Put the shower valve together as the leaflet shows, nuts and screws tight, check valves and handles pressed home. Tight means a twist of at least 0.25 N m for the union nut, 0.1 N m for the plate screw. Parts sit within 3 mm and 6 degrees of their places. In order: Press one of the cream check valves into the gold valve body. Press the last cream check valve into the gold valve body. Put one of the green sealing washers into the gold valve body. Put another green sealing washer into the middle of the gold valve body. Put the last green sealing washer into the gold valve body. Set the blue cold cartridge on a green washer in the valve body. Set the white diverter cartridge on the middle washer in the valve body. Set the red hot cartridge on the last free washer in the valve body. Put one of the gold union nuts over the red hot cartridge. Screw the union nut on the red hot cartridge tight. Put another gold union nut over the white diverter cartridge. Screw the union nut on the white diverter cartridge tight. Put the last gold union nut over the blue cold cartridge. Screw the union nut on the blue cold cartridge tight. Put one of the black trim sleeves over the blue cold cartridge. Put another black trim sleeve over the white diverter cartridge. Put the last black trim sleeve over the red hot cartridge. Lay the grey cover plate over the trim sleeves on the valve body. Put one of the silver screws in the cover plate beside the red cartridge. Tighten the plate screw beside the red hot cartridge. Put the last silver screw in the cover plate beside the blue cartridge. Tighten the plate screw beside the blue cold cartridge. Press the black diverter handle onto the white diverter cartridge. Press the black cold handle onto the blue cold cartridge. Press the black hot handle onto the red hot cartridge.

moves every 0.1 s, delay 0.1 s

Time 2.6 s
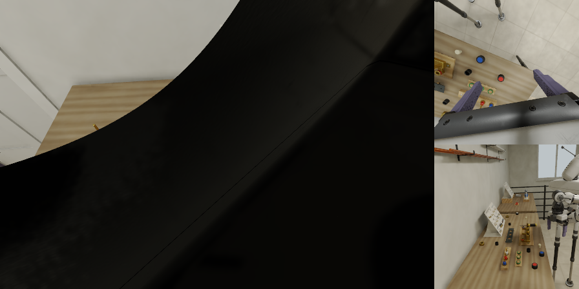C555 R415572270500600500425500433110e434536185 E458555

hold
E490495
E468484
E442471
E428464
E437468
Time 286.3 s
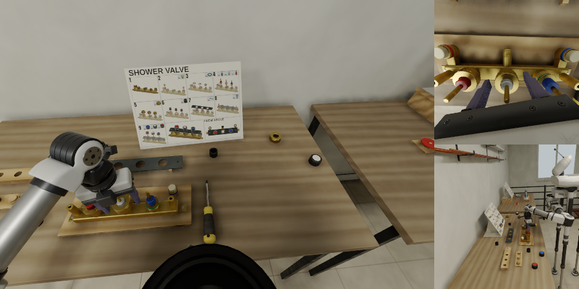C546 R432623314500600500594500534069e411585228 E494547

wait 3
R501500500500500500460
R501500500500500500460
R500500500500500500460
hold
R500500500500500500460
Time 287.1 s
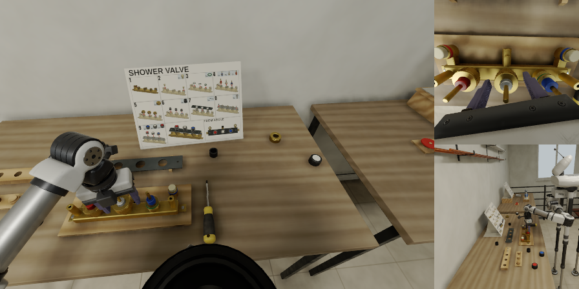C546 R433623314500600500594500534061e411585228 E494547

R500500500500500500460
R500500500500500500490
R500500500500500500490
R500500500500500500490
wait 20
R500500500500509500500
R500500500500525500500
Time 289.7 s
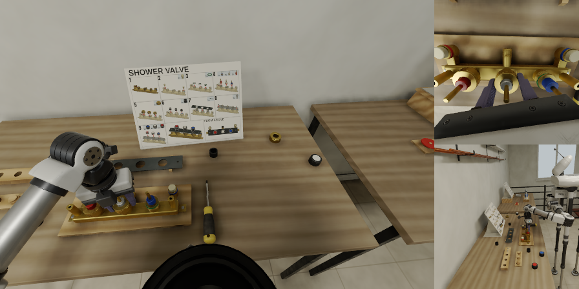C546 R432623314500600500594500534045e411585228 E494547

R500500500500537500500
R500500500500542500500
R500500500499543500500
R500500500499543500500
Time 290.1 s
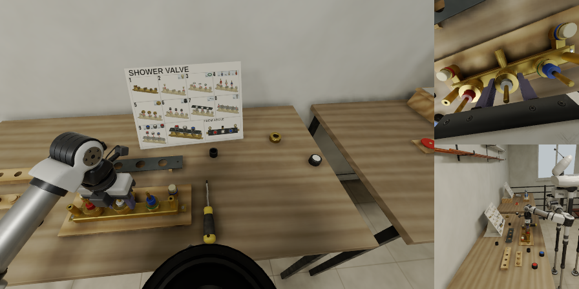C546 R432623314500600500600500491045e411585228 E494547

R500500500500543500500
R500500500500543500500
R500500500500543500500
R500500500500543500500
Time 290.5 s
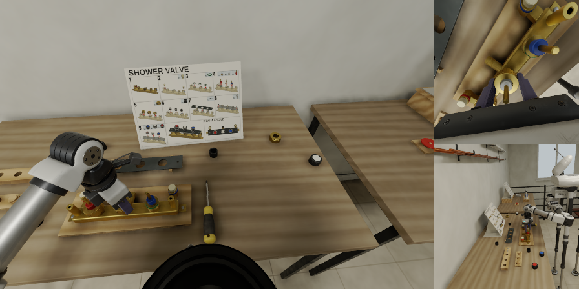C546 R432623314500600500577500436045e411584228 E494547

R500500500500543500500
R500500500500543500500
R500500501500543500500
R500500501500543500500
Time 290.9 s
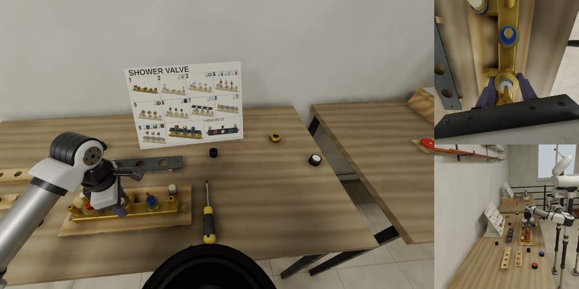C546 R433623314500600500528500404045e411584228 E494547

R500500500500543500500
R500500500500543500500
R500500500500543500500
R500500500500543500500
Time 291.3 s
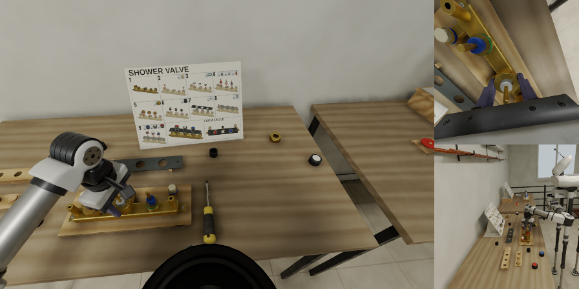C546 R433623314500600500469500405045e411584228 E494547

R500500501500543500500
R500500501500543500500
R500500500500543500500
R500500500500534500500
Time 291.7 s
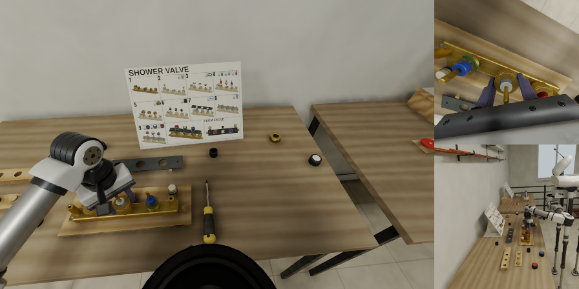C546 R433623314500600500426500433045e411584228 E494547

R500500500500518500500
hold
hold
R500500500500500500524
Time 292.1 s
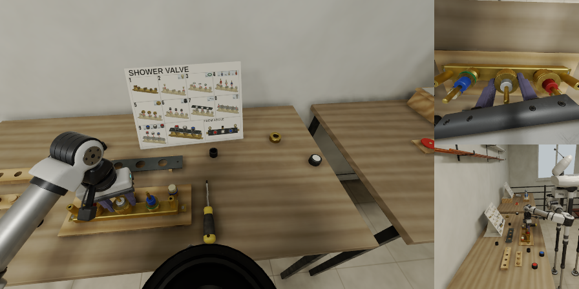C546 R433623314500600500406500466045e411584228 E494547

hold
hold
hold
hold
hold
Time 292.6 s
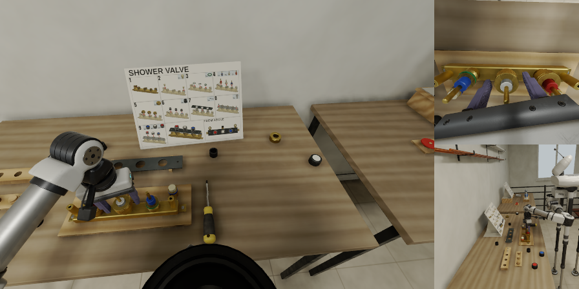C546 R433623314500600500406500466069e411584228 E494547

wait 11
R500500500500493500500
R500500500500481500500
R500500500500471500500
R500500500500467500500
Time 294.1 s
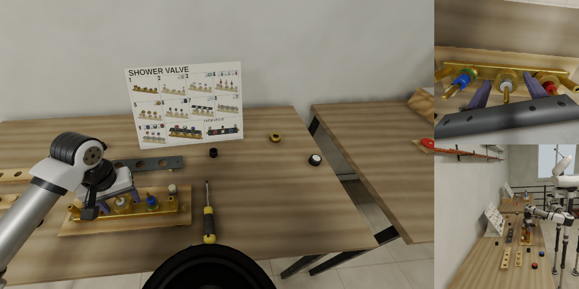C546 R433623314500600500410500456069e411584228 E494547

R500500500500466500500
R500500500500467500500
R500500500500467500500
R500500500500467500500
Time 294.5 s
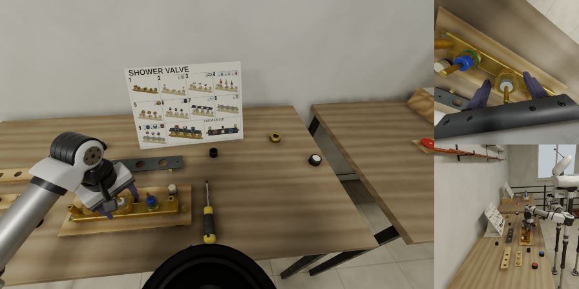C546 R433623314500600500435500424069e411583228 E494547

R500500500500467500500
R500500500500467500500
R501500499500467500500
R501500499500467500500
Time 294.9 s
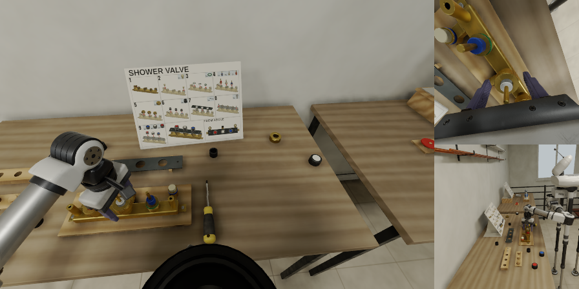C546 R433623314500600500476500403069e410581228 E494547

R500500500501467500500
R499500500501466500500
R499500500500466500500
R500500500500467500500
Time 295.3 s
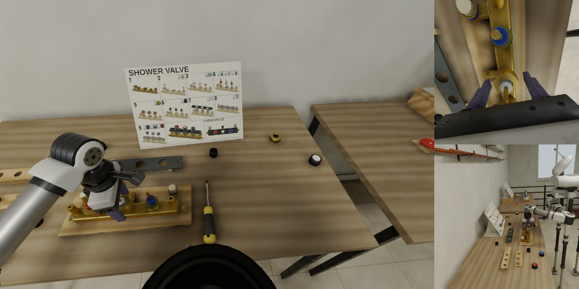C546 R433623314500600501528501404069e411581227 E494547

R500500501500467500500
R500500500500467500500
R500500500500467499500
R500500500500467500500
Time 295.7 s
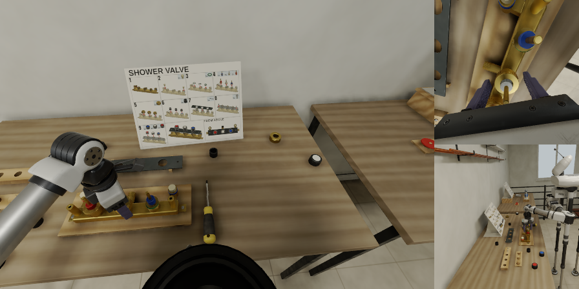C546 R432623314499600500568501427069e410579227 E494547

R500500500500467500500
R500500500500467500500
R500500500500467500500
R500500500500467500500
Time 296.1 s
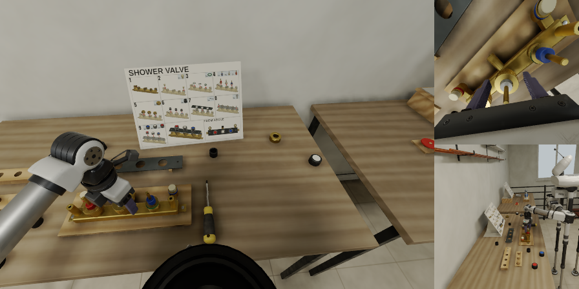C546 R432623314500600500594500465069e410578227 E494547

R500500500500467500500
R500500500500466500500
R500500500500466500500
R500500500500474500500
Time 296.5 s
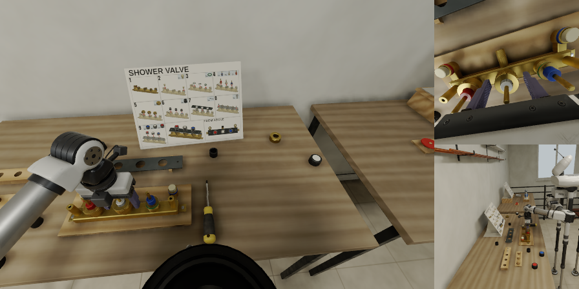C546 R432623314500600500600500505069e410576227 E494547

R500500500500487500500
hold
hold
hold
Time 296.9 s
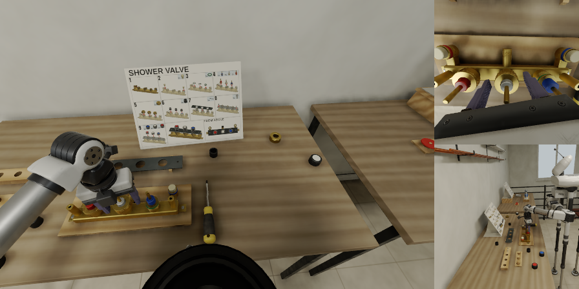C546 R432623314500600500594500534069e410575227 E494547

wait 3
R500500500500500500460
R500500500500499500460
R500500500500499500460
hold
hold
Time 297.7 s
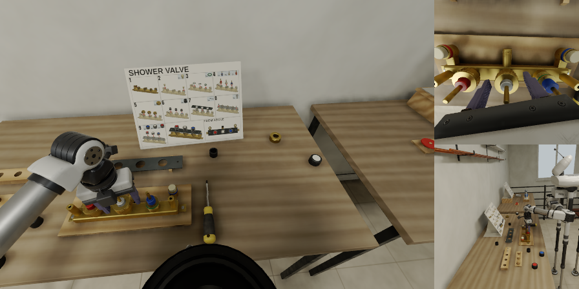C546 R432623314500600500594500534064e410575227 E494547

R500500499500501500460
R500500500500501500460
R500500500500500500490
R500500500500500500490
R500500500500500500490
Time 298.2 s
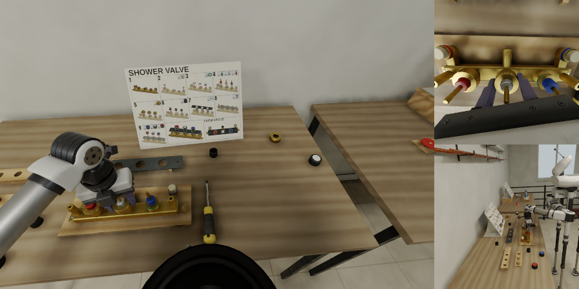C546 R432623314500600500594500534045e410575227 E494547

hold
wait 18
R500500500500509500500
R500500500500525500500
R500500500500537500500
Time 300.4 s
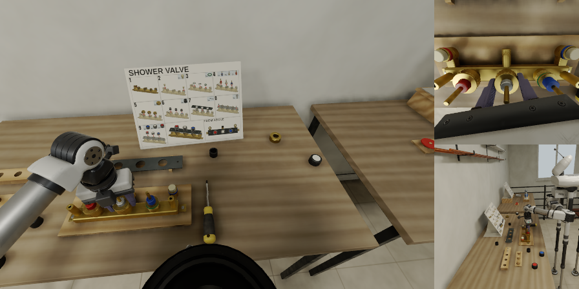C546 R432623314500600500597500526045e410575227 E494547

R500500500500542500500
R500500500500543500500
R500500500500543500500
R500500500500543500500
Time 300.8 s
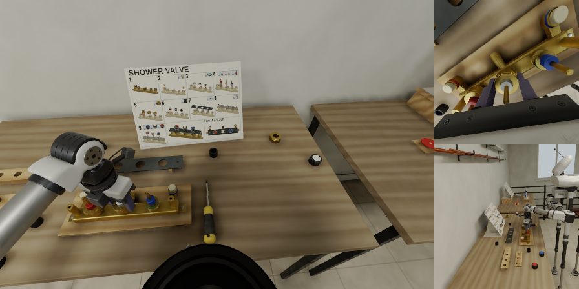C546 R432623314500600500597500476045e410576227 E494547

R500500500500543500500
R500500500500543500500
R500500499500543500500
R500500499500543500500
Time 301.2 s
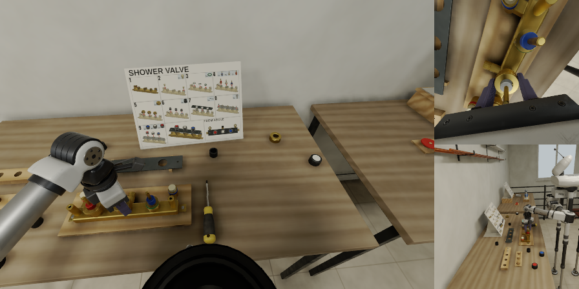C546 R433623314500600500561500421045e410577227 E494547

R500500499500543500500
R500500500500543500500
R500500500500543500500
R500500500500543500500
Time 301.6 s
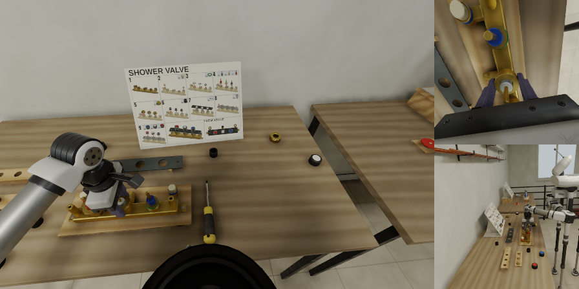C546 R433623314500600500506500400045e410578227 E494547

R500500500500543500500
R500500500500543500500
R500500500500543500500
R500500500500543500500
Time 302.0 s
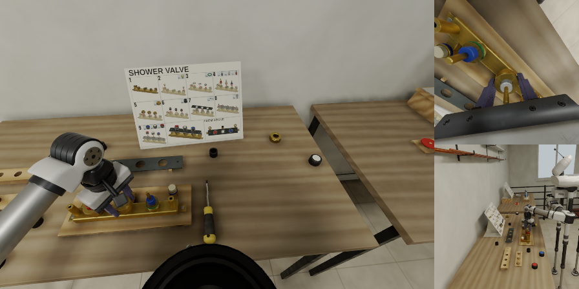C546 R433623314500600500448500414045e410578227 E494547

R500500500500543500500
R500500500500543500500
R500500500500534500500
R500500500500518500500
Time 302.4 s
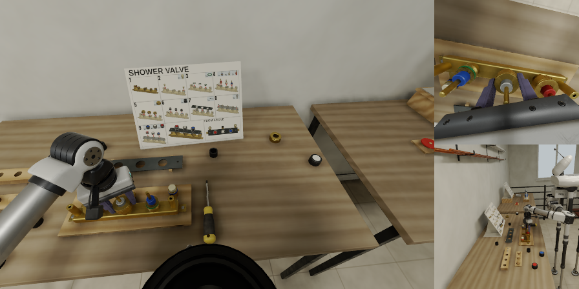C546 R433623314500600500409500458045e410579227 E494547

hold
hold
R500500500500500500524
hold
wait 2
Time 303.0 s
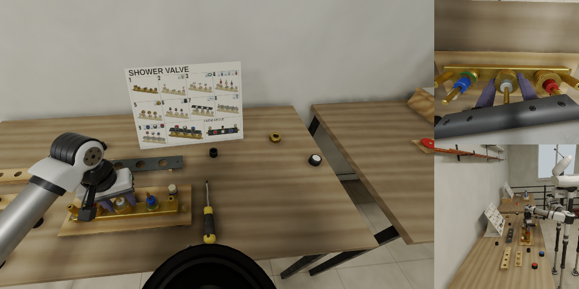C546 R433623314500600500406500466045e410579227 E494547

hold
hold
hold
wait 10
R500500500500493500500
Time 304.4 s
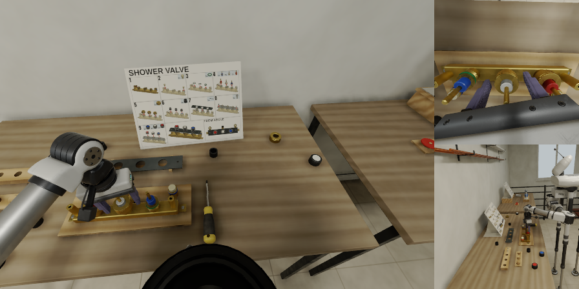C546 R433623314500600500406500466069e410579227 E494547

R500500500500481500500
R500500500500471500500
R500500500500467500500
R500500500500466500500
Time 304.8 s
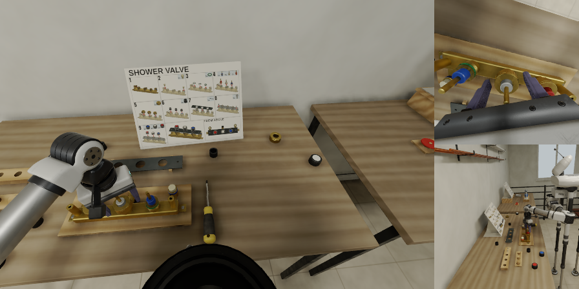C546 R433623314500600500419500441069e410579227 E494547

R500500500500467500500
R500500500500467500500
R500500500500467500500
R500500500500467500500
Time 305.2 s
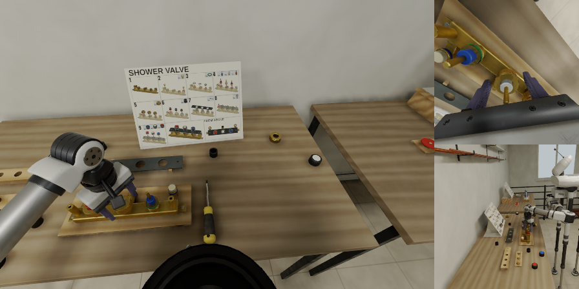C546 R433623314500600500454500411069e410577227 E494547

R500500500500467500500
R500500500500467500500
R500500500500467500500
R500500500500467500500
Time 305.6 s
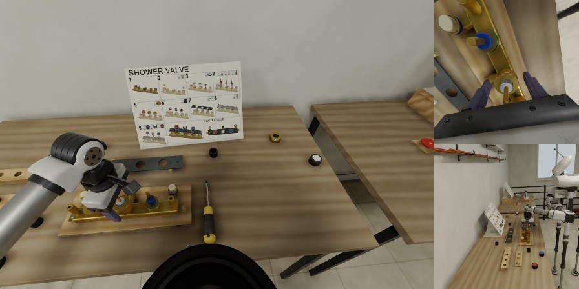C546 R433623314500600500499500400069e411575227 E494547

R500500500501466500500
R499500500501466500500
R500500500500467500500
R500500501500467500500
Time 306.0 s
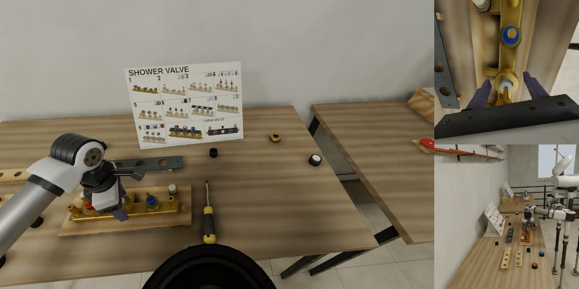C546 R432623314500600501544501410069e411574226 E494547

R501500501500467500500
R500500500500467500500
R500500500500467500500
R500500500500467500500
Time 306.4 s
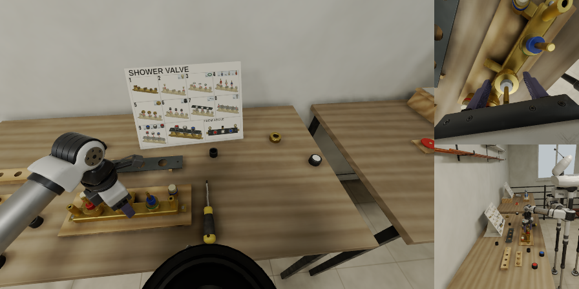C546 R433623314499600500576501435069e411572226 E494547

R500500500500467500500
R500500500500467500500
R499500500500467500500
R500500499501467500500
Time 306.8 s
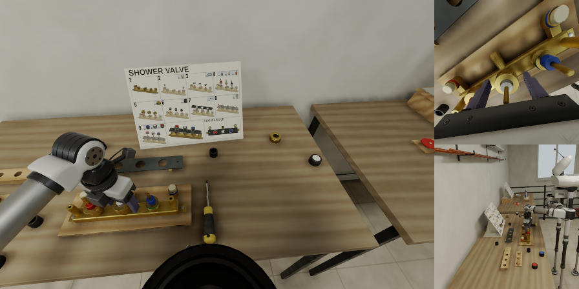C546 R432623314499600500598501481069e411570226 E494547

R500500499501467500500
R500499500500467500500
R500499500500474500500
R500500500500486500500
